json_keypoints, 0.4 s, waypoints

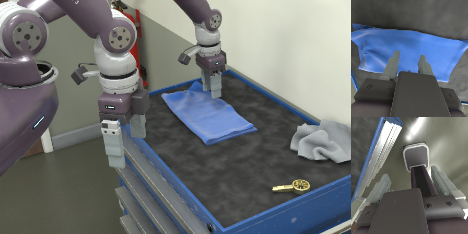R 345 65 225, 0 0 -100, 0 -100 0, 94. L 369 615 73, 2 5 -100, 65 -76 -3, 45. Camera 685 -619 708, -29 82 -49, 95 30 -6
{"right": {"points": [344.8, 65.0, 345.0, 344.6, 121.8, 224.9, 344.6, 7.8, 225.1]}, "left": {"points": [365.9, 608.6, 192.6, 389.7, 590.5, 72.0, 347.4, 639.4, 73.6]}}

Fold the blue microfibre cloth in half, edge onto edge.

{"right": {"points": [344.6, 64.5, 345.0, 344.4, 121.1, 224.9, 344.4, 7.1, 225.2]}, "left": {"points": [283.5, 723.6, 179.0, 308.2, 712.3, 57.8, 269.9, 764.2, 62.4]}}
